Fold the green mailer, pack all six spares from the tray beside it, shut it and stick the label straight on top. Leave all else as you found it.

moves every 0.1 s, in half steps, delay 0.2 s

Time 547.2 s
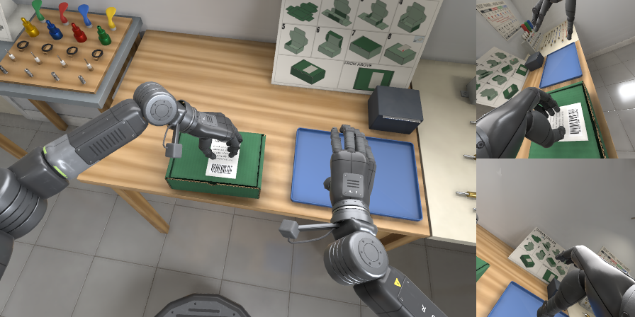C563 R547631318512572568512431571096t515488623i521602625m504606626r488607622l473601604e589627208 L487656331506599491402504479029t515475624i521431625m504431625r488430622l473428610e397612287

L495504478
L496506488
L497510493
L498512496
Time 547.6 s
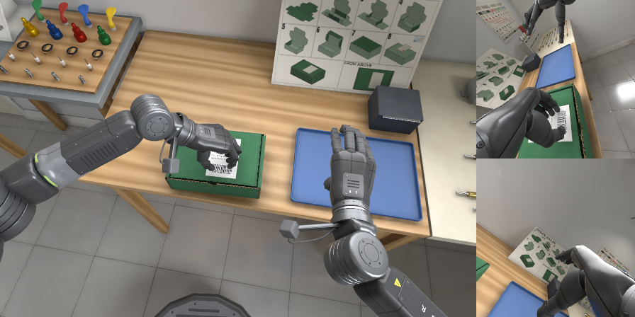C563 R547631318512572568512431571096t515488623i521602625m504606626r488607622l473601604e589627208 L486657326506599491402504479029t515475624i521431625m504431625r488430622l473428610e393614286

L498512496
L497512498
L497514498
hold
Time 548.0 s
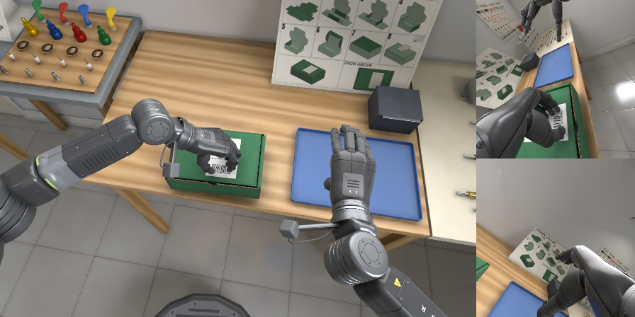C563 R547631318512572568512431571096t515488623i521602625m504606626r488607622l473601604e589627208 L486659325506599491402504479029t515475624i521431625m504431625r488430622l473428610e393615286

Lt501501501
hold
Lm500500501
hold
hold
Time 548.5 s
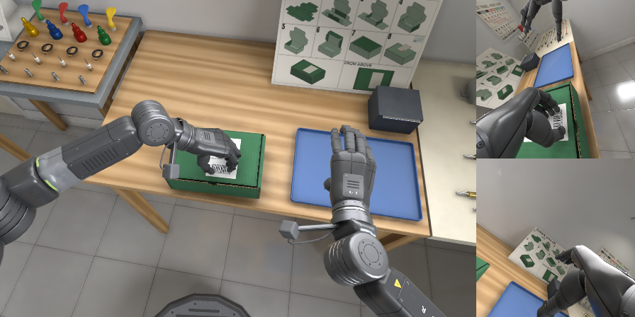C563 R547631317512572568512431571096t515488623i521602625m504606626r488607622l473601604e589627208 L486659325506599491402504479029t515475624i521431625m504431625r488430622l473428610e393615286

hold
Lm500499501
hold
R497498501
hold
R497498501
hold
R497498501
Lm500498501
R497498501
hold
Lt501502500
hold
hold
Lt501502501
hold
hold
Lm500497502
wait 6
Lm499496501
hold
hold
Lt502503500m500496501
hold
hold
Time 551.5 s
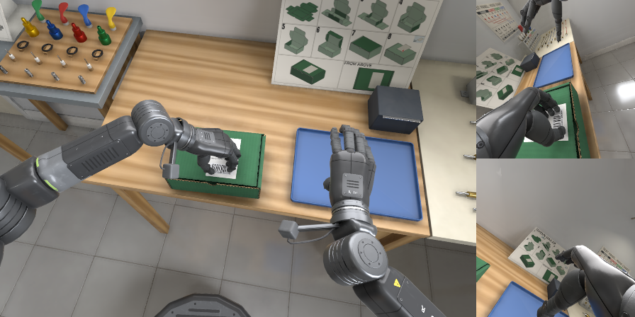C563 R547631317512572568512431571096t515488623i521602625m504606626r488607622l473601604e589627208 L486659325506599491402504479029t515475624i521431625m504431625r488430622l473428610e393615286

hold
Lm500496502
hold
hold
hold
hold
Lt501503501
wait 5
Lm499496502
hold
Lt501504501
L497510498m500495502
L495502497
L496492495
L498484496t501503501
L499476497t500499500
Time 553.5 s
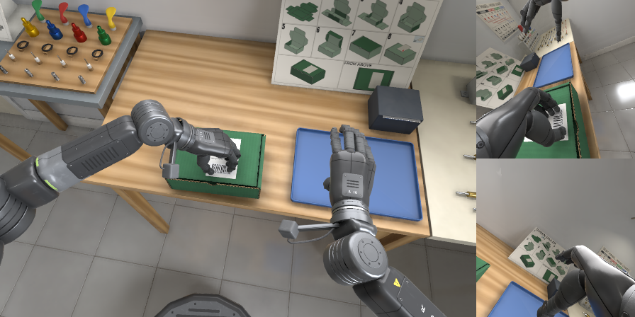C563 R547631318512572568512431571096t515488623i521602625m504606626r488607622l473601604e589627208 L486659325506599491402504479033t516478625i521431625m504429626r488430622l473428610e393615286

L498474499t499497499m500503499
L498476496m500504498e498482503
hold
hold
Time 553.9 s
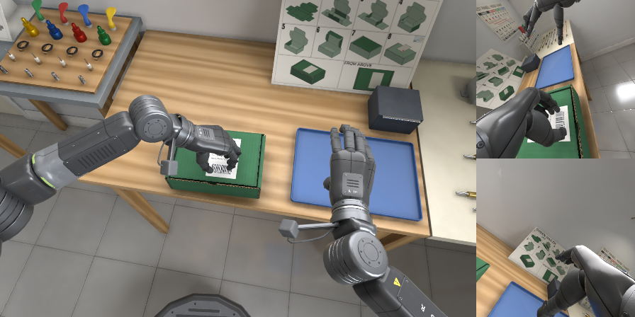C563 R547631318512572568512431571096t515488623i521602625m504606626r488607622l473601604e589627208 L486655325506599491402504479031t515476625i521431625m504429626r488430622l473428610e393612286

L498498499m500501500
hold
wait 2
L497498498
L496498500
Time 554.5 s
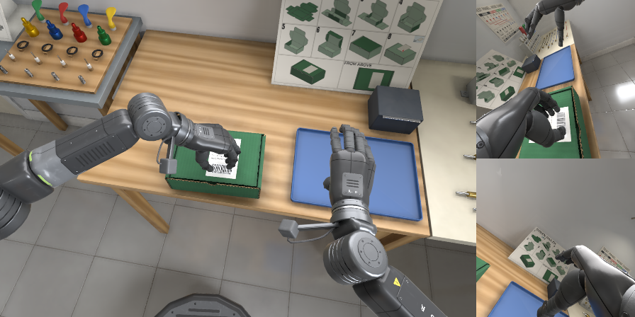C563 R547631318512572568512431571096t515488623i521602625m504606626r488607622l473601604e589627208 L486654325506599491402504479030t515476624i521431625m504431625r488430622l473428610e393612286

hold
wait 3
L481478504499492497500t500502500i500497500m500497500r500497500l500498500
L466458509497484493500t500508500i500491500m500492500r500491500l500492500
L452446512494480491500t500513500i500486500m500487500r500488500l500490500
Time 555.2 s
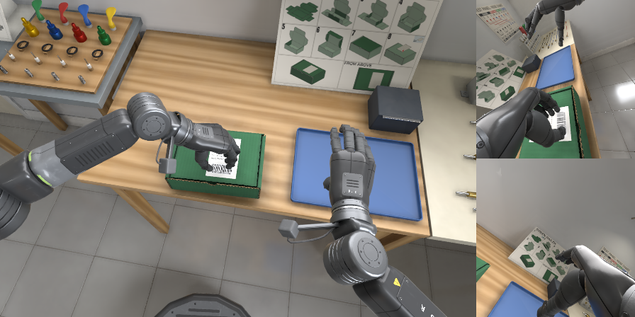C563 R547631318512572568512431571096t515488623i521602625m504606626r488607622l473601604e589627208 L485653325506599490403504478031t515476624i521430625m504430625r488430622l473427610e392611286

L451452509494480491500t500517500i500484500m500484500r500487500l500487500
L449456512494480491500t500518500i500483500m500483500r500484500l500486498
L448460514495478490500t500518500i500483500m500482500r500483499l500487496
L445462515495478490500t500517499i500487500m500483500r500484499l500487494
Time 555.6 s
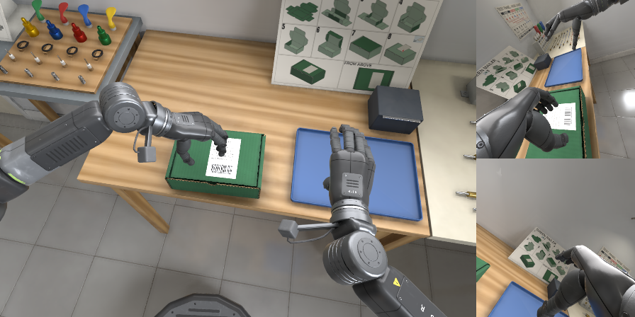C563 R547631318512572568512431571096t515488623i521602625m504606626r488607622l473601604e589627208 L476644328514598488407509464068t515494625i521411625m504412625r488413622l472411609e382609285

L443466515497476491500t500512499i500492500m500488500r500486499l500491496e447488482
L441470517498476489500i500494499
L441470517498476489500r500496500l499494497
L440474519496478488500
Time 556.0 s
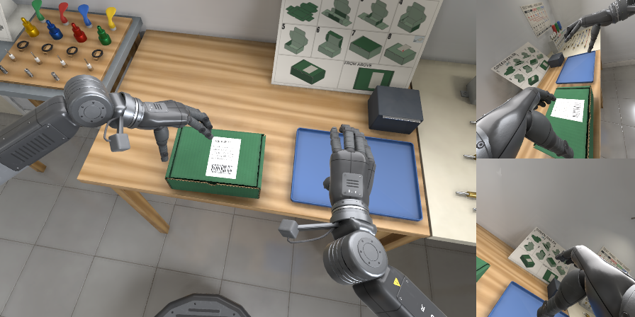C563 R547631318512572568512431571096t515488623i521602625m504606626r488607622l473601604e589627208 L466637332522597489415514449096t515512623i521396625m504394626r487394621l473399604e371607282

L437474521497476491500
L433478523497476491500
L433480523498476489500
L438486522498480489500e461496475
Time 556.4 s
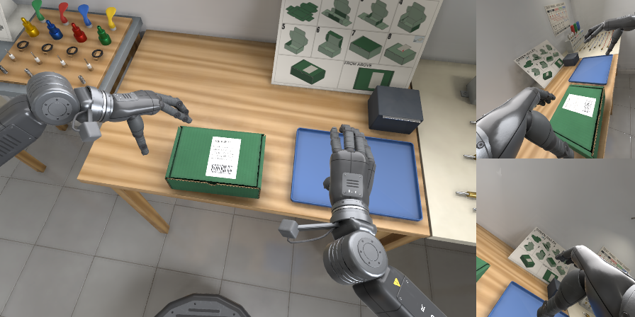C563 R547631318512572568512431571096t515488623i521602625m504606626r488607622l473601604e589627208 L454632336531595491425518436096t515512623i521394624m504394626r487393621l472396602e362607277

L445490519497482491500
L459492516497486493500
L472496510498490496500
L485496505
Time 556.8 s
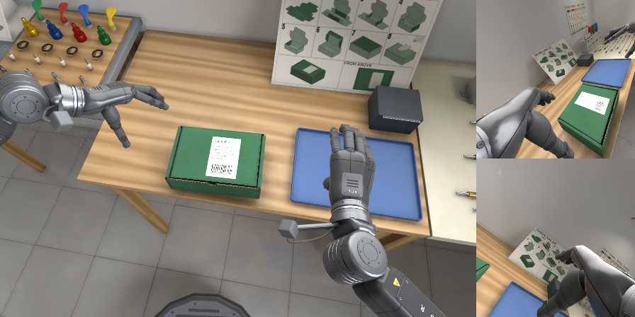C563 R547631318512572568512431571096t515488623i521602625m504606626r488607622l473601604e589627208 L444630341538592493436521427096t515512623i521394624m504394626r487393621l472395602e355607273

L494498501500498500500
L498498499
hold
hold
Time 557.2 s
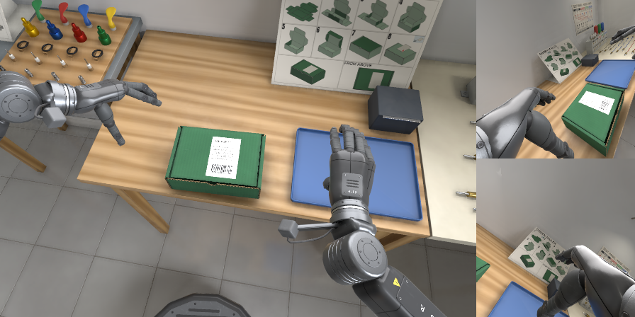C563 R547631318512572568512431571096t515488623i521602625m504606626r488607622l473601604e589627208 L442630342539592494437521425096t515512623i521394624m504394626r487393621l472395602e355607272

hold
hold
hold
hold
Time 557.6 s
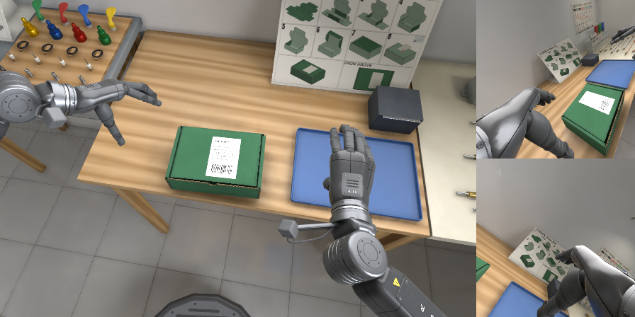C563 R547631318512572568512431571096t515488623i521602625m504606626r488607622l473601604e589627208 L442630342539592494437521425096t515512623i521394624m504394626r487393621l472395602e355607272

hold
hold
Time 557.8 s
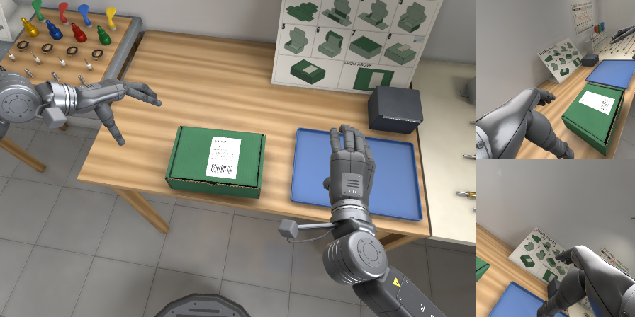C563 R547631318512572568512431571096t515488623i521602625m504606626r488607622l473601604e589627208 L442630342539592494437521425096t515512623i521394624m504394626r487393621l472395602e355607272

hold
hold
hold
hold
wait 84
done
